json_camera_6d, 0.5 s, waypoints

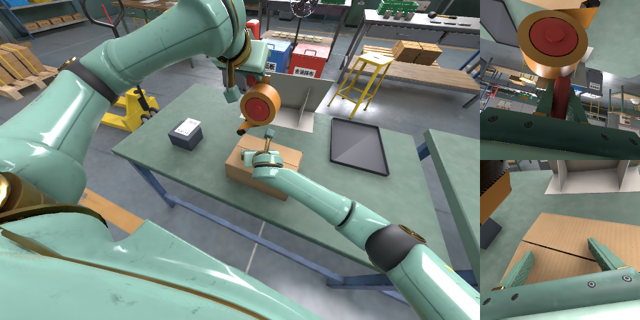R 65 -31 621, -4 -26 96, 100 -4 3, 94. L 34 -223 421, 35 -11 93, -90 -31 30, 22. Base. Head 25 52. Camera 1358, 0 -62 -79
{"right": {"position": [0.065, -0.031, 0.621], "rotation": [-0.028, -0.964, -0.263, 0.999, -0.036, 0.028], "gripper": 0.094}, "left": {"position": [0.034, -0.223, 0.421], "rotation": [-0.251, 0.946, 0.206, -0.903, -0.306, 0.303], "gripper": 0.022}, "base": [0.000, 0.000, 0.000], "head": [0.443, 0.907]}

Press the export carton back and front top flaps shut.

{"right": {"position": [0.065, -0.020, 0.632], "rotation": [-0.005, -0.940, -0.341, 1.000, -0.004, -0.002], "gripper": 0.090}, "left": {"position": [0.144, -0.178, 0.398], "rotation": [-0.220, 0.956, 0.194, -0.902, -0.275, 0.332], "gripper": 0.011}, "base": [0.000, 0.000, 0.000], "head": [0.443, 0.907]}
